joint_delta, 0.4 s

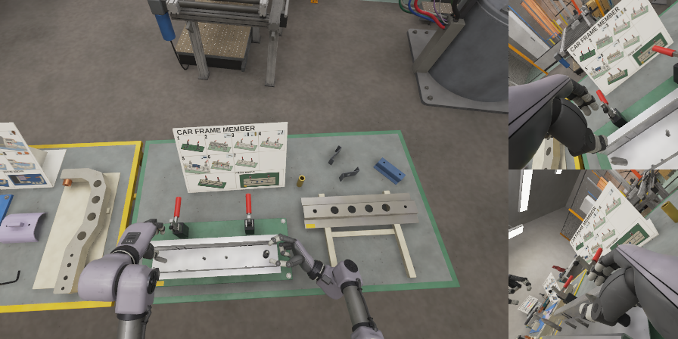R joints -8 7 65 115 -64 -37, 329 -61 141, -4 100 -1, 100 4 0, 40, tips 15 19 124, 23 74 125, 5 74 125, -11 40 66, -27 38 59. L joints -24 4 132 2 -71 3, 341 281 262, 0 0 -100, -100 0 0, 44, tips 15 -17 124, 23 -76 125, 5 -76 125, -11 -40 66, -27 -37 59. Torso joints 713. Base. Head 0 64. Camera 222 0 985, 44 0 -90, 0 -100 0

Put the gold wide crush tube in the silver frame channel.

R453535655434544589499t500500500i500499500m500500500r500500500l500500500 L500500500499500500501t500500500m500500500r500500500l500500500 B500500500 E501500
